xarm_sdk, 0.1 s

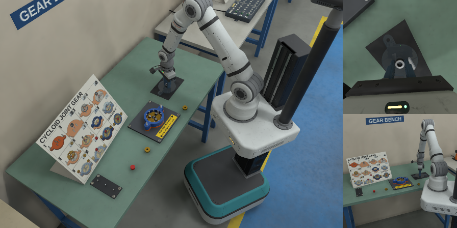R 266 -410 24, 0 0 -100, 15 -99 0, 25. Base. Camera 728 656 1199, -26 -57 -78, -91 42 0
arm.set_servo_cartesian([265.6, -410.3, 23.8, 180.0, 0.0, 8.4])
arm.set_gripper_position(193)
base.move(0.0, 0.0, 0.0)

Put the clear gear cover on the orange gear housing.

arm.set_servo_cartesian([266.1, -409.4, 33.6, 180.0, 0.0, 8.4])
arm.set_gripper_position(0)
